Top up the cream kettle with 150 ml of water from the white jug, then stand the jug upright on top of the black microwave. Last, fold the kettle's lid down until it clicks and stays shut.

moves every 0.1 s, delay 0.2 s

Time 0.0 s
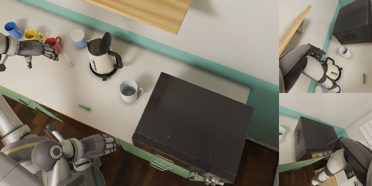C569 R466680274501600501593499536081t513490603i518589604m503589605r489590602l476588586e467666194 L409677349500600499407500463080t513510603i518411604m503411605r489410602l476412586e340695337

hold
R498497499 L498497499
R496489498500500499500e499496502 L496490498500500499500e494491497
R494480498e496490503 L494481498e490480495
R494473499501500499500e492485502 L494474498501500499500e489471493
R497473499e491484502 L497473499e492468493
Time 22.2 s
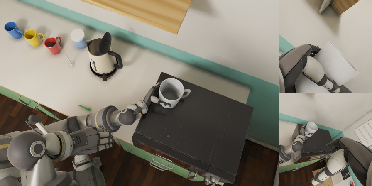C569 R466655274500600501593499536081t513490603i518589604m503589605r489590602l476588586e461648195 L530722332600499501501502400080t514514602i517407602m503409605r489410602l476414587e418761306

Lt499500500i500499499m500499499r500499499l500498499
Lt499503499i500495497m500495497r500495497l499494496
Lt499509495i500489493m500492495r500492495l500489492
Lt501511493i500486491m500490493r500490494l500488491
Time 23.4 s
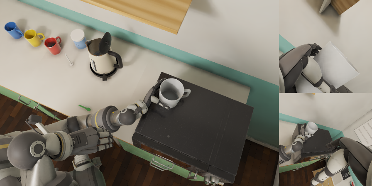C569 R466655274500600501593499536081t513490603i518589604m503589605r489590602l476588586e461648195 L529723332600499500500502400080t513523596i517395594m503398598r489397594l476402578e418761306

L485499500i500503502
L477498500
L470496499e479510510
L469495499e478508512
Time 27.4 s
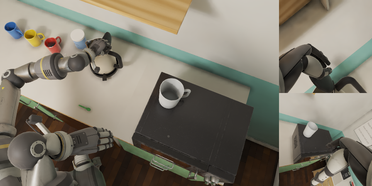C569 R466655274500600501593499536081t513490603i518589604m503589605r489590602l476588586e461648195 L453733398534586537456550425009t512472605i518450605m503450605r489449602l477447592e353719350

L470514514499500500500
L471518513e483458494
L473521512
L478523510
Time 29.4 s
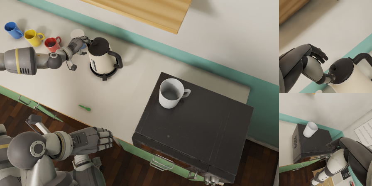C569 R466655274500600501593499536081t513490603i518589604m503589605r489590602l476588586e461648195 L430733398534587537456549425047t512491605i518430605m503431605r489430602l477429592e334682342

L494483476t500512500i500489500m500489500r500489500l500492497
L496489483t500511499i500492500m500489500r500491500l499491496
L497493490t501510498i500490498m500489499r500491499l499489495e497489493
L498496495t501510496i500489496m500489497r500489497
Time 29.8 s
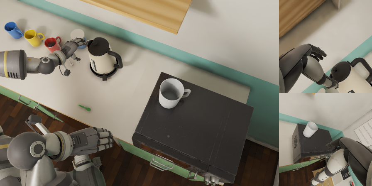C569 R466655274500600501593499536081t513490603i518589604m503589605r489590602l476588586e461648195 L427725388534587537456549425076t512506605i518416605m503417605r489416602l477419589e331674336

Lt500508496m500491497r500490497l500492495
Lm500495498
Lr500498499
hold
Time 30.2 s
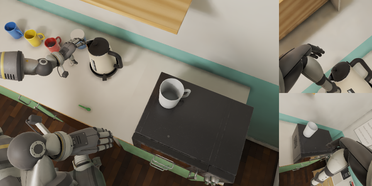C569 R466655274500600501593499536081t513490603i518589604m503589605r489590602l476588586e461648195 L427724387534587536456549425080t513515601i518406602m503405603r489405600l477408583e330672335

hold
hold
hold
hold
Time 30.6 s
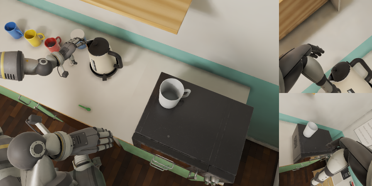C569 R466655274500600501593499536081t513490603i518589604m503589605r489590602l476588586e461648195 L427724387534587536456549425080t512516600i518405601m503405602r489405599l477407582e330672335

hold
hold
hold
hold
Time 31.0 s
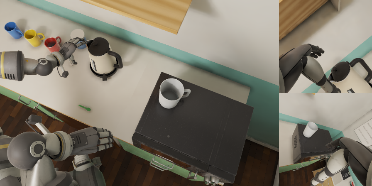C569 R466655274500600501593499536081t513490603i518589604m503589605r489590602l476588586e461648195 L427724387534587536456549425080t512516600i518405601m503405602r489405599l477407582e330672335

hold
hold
hold
hold
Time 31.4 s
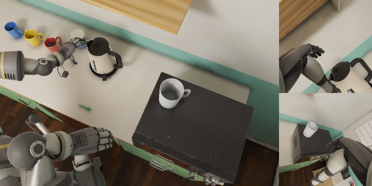C569 R466655274500600501593499536081t513490603i518589604m503589605r489590602l476588586e461648195 L427724387534587536456549425080t512516600i518405601m503405602r489405599l477407582e330672335

done
